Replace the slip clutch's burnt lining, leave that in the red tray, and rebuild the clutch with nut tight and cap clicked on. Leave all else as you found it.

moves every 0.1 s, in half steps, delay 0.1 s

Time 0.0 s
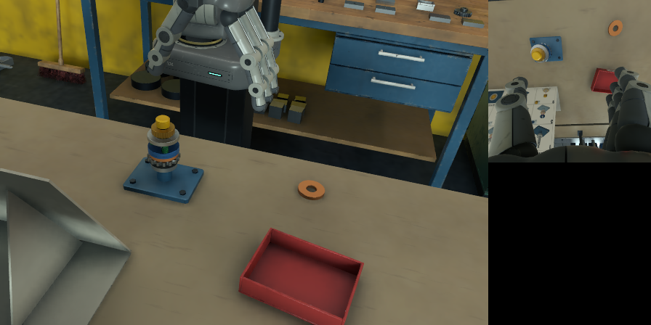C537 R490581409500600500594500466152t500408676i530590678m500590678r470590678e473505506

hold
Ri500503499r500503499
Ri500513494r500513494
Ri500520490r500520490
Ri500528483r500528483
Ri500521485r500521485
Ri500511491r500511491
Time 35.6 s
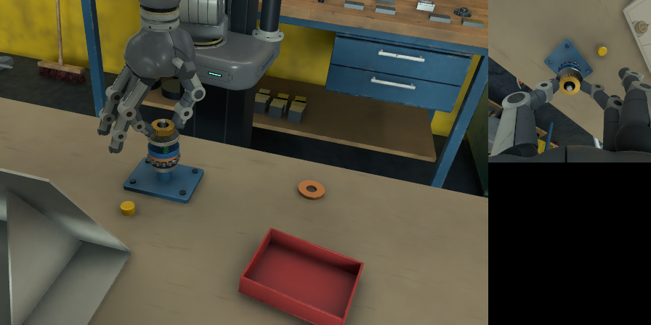C537 R469612424500600500427499432035t500469675i530595676m500528677r470595676e474501514

R499500502502402501500
R499500502501402498500
R499500502501402498500
R499500502500400500500
R501500503500400500500
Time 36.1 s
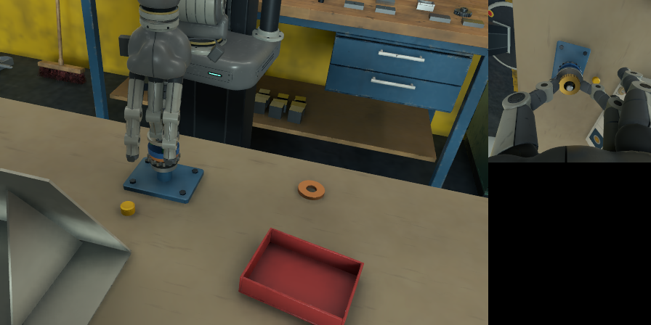C537 R469612424500600500513500401035t500470675i530594676m500528677r470595676e472502515

R502500501500402500500
R502500501502402501500
R500500500502400501500
R500500500500400500500t500521493m500467487
R500500500500400500500
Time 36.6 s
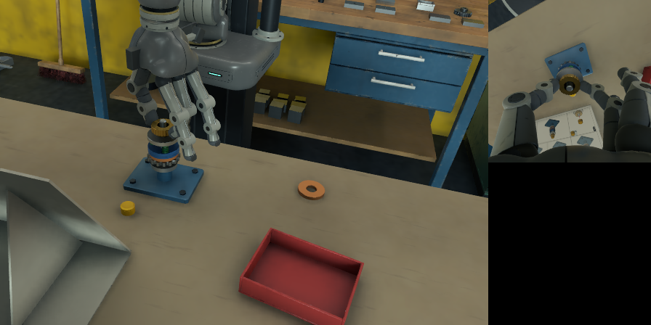C537 R469612425500600500589500454035t500469675i530594676m500528677r470595676e470502514

R500500500500402500500
R500500500500402500500
R500500500500402500500
R500502500500414500500
R500502500500434500500
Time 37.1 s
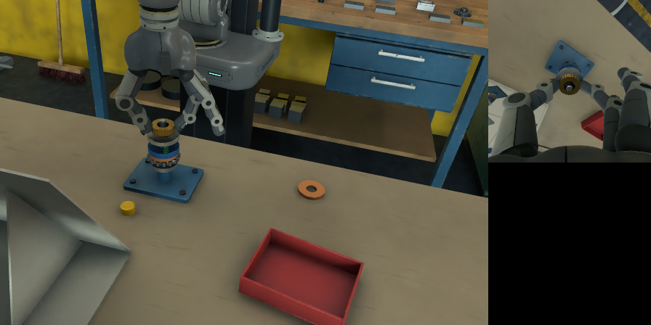C537 R469612425500600500591500542035t500469675i530594676m500528677r470595676e467502514

R500500500500462500500
R500502500500486500500
hold
hold
Rt500512497m500480494
R500502500500504500500t500502499m500496499
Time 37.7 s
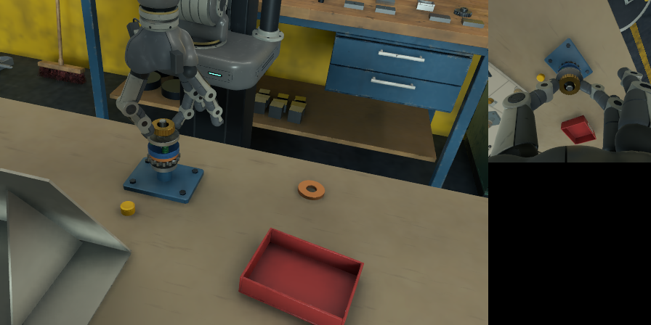C537 R469612425501600500582500557035t500469675i530594676m500528677r470595676e467502514

R498502499500506500500t500499500m500501500
R498502499500506500500t500498500m500502500
R500502500500514500500t500497500m500503500
R500500500500526500500t500493500i500506498m500505500r500505497
R500498500500556500500t500493500i500515492m500506500r500517491
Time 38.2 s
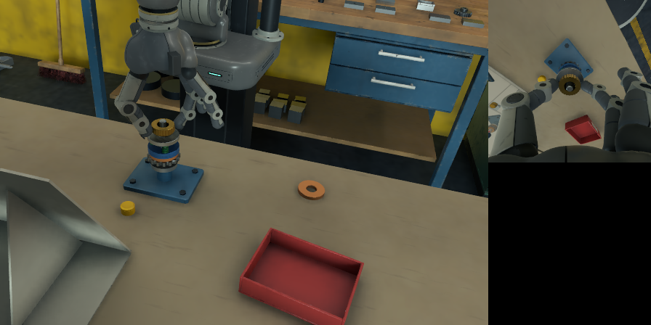C537 R469612425501600500589500547044t500465675i530596676m500533677r470596676e467502514

R499498502500586500500i500517491r500519489
R499498502500598500500i500516490r500518488
R500500500500600500500t500499501i500515489r500512491
R501500498502600501500i500512491r500510492
R500500500502600501500i500508493
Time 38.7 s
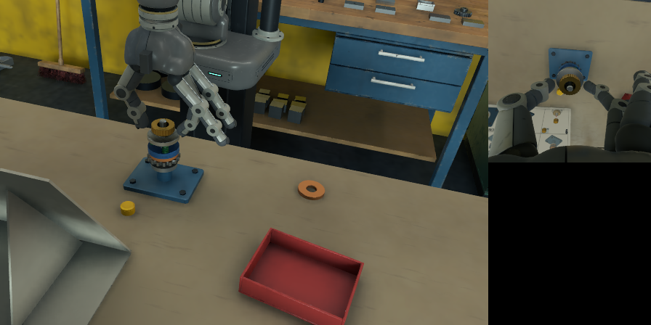C537 R469612425500600500592500460054t500460676i530620661m500537678r470620661e469502514

R500500500500600500500r500504497
R500500500500600500500i500502498r500502498
R502498501500600500500
R502498501500600500500r500501499
R499498502500600500500r500504496
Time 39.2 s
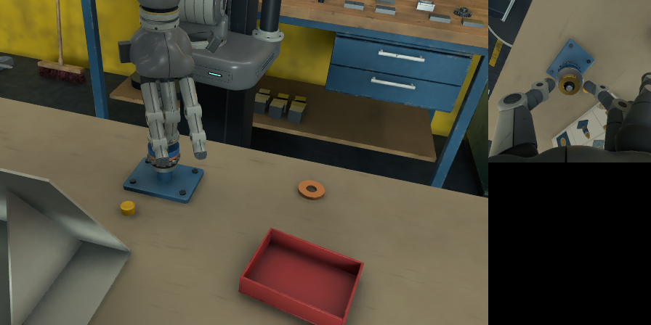C537 R469612424500600500519500402054t500460676i530625657m500537678r470621660e472502514

R499500502500600500500
R500500500499598502500
R500500500499598502500
R500500500500600500500r500503497
R500502500500600500500
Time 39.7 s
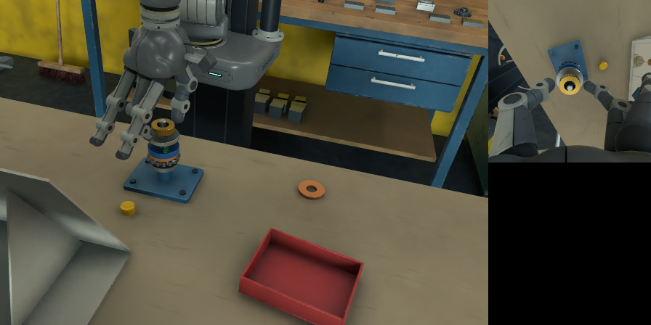C537 R469612424500600500430500428054t500460676i530625657m500537678r470622660e474502514

R500500500500600500500r500503497
R502500501498598499500r500503497
R500500500498600499500
R499500502500600500500
R500500500500598500500r500503497
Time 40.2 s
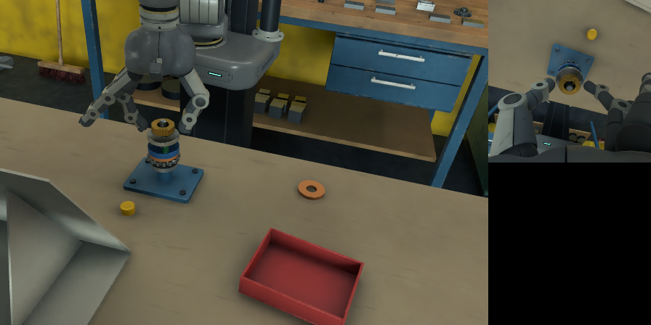C537 R469612424500600500401500517054t500460676i530625657m500537678r470621661e476502514

R500500500500600500500
R499500502500600500500
R500500500500598500500r500503497
R500500500500598500500
R500500500500590500500r500503497
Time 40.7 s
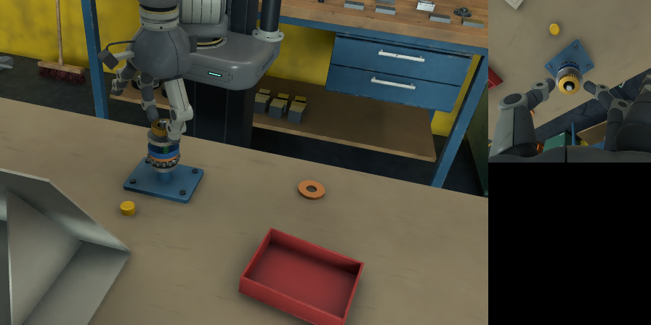C537 R468612424501600500457500590054t500460676i530625657m500537678r470619662e478502514

R500500500500578500500r500503497
R498500499500550500500r500503497
R500500500r500503497
hold
Rr500505496
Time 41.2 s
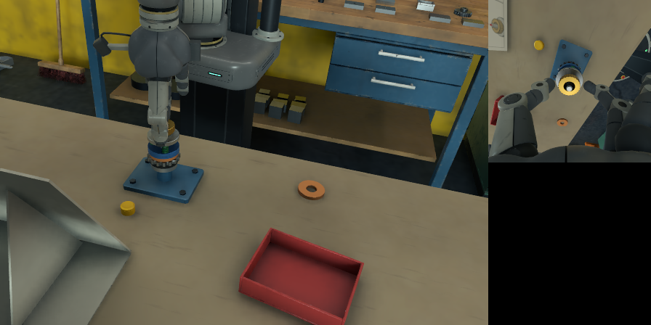C537 R468612425501600500495500600054t500460676i530625657m500537678r470616665e479502514

Rt500503500m500498501r500509492
Rt500511500m500490501
Rt500506499i500499501m500492499r500505495
Rt500502500i500500501m500498500r500505496
Rt500502500m500498500
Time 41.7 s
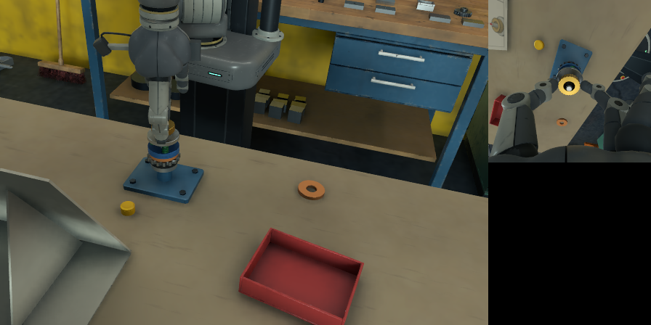C537 R468612425501600500494500600041t500466676i530625657m500530678r470620661e479502514

Rt500513497i500496504m500482495r500503498
Rt500524492i500494505m500465486r500498502
Rt500529489i500492507m500459481r500493506
Rt500525491i500491507m500464484r500492506
R500498500500482500500t500523492i500493505m500466486r500492506
